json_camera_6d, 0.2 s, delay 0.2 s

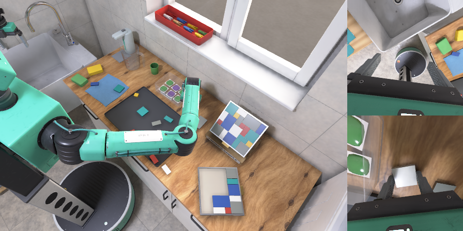R 96 -43 1296, 0 56 83, 95 26 -17, 51. L -853 -379 1179, 0 56 83, 100 -7 5, 110. Base. Camera 1065, 0 -56 -83
{"right": {"position": [0.096, -0.043, 1.296], "rotation": [0.309, -0.786, 0.536, 0.951, 0.257, -0.172], "gripper": 0.051}, "left": {"position": [-0.853, -0.379, 1.179], "rotation": [-0.087, -0.823, 0.562, 0.996, -0.072, 0.048], "gripper": 0.110}, "base": [0.000, 0.000, 0.000]}

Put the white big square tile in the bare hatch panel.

{"right": {"position": [0.096, -0.045, 1.263], "rotation": [0.305, -0.787, 0.537, 0.952, 0.253, -0.170], "gripper": 0.046}, "left": {"position": [-0.853, -0.379, 1.179], "rotation": [-0.087, -0.822, 0.562, 0.996, -0.072, 0.047], "gripper": 0.110}, "base": [0.000, 0.000, 0.000]}
